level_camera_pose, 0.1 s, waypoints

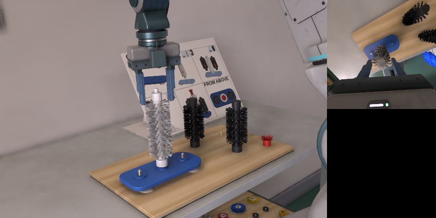R -32 223 822, -1 100 1, 96 0 29, 56. Camera 434, -2 29 96, 100 7 0
R492556455499600501596500529056

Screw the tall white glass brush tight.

R492556455499600501596500528045
